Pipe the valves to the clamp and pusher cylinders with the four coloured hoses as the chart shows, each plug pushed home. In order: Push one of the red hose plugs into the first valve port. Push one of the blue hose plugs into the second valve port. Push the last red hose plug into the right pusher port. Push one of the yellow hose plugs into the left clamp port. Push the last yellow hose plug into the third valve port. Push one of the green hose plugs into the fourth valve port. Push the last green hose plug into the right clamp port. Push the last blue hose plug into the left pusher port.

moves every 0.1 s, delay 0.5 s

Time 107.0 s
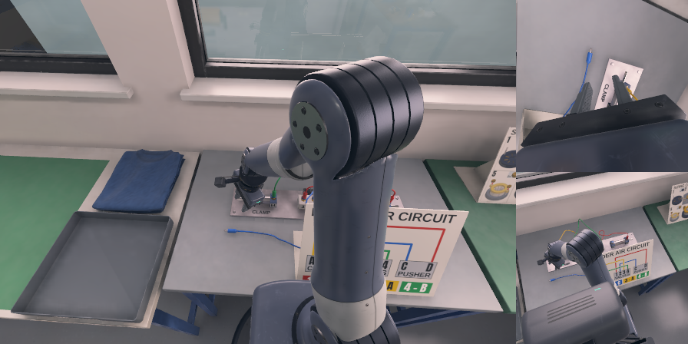C551 R481658345473596506453481586040e520533295

R497526497491511516500
R499517498494508511500
R500508498498504506500
hold
hold
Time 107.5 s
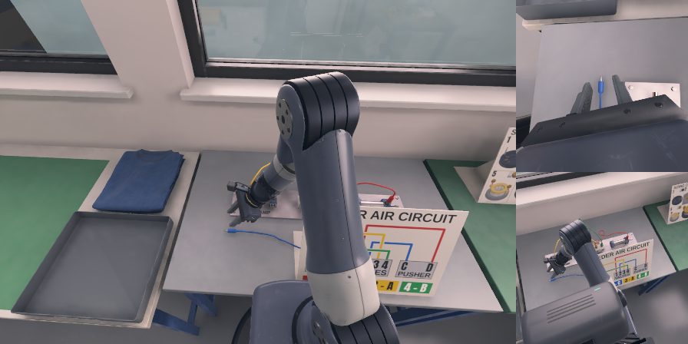C551 R473676340439578491479495598040e518547316

hold
hold
hold
hold
R500499498499500500500
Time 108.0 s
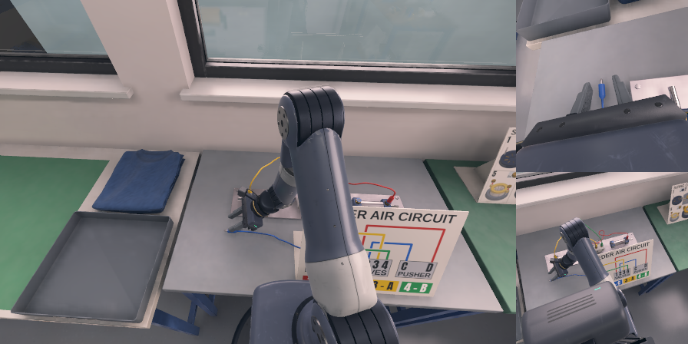C551 R472682339427568492488499599040e519559328

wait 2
R501501499500500500490
R502508496501502500500
R504515494501504500489
R502517494500503501500
R500517496500502501500
R498512498500501500500
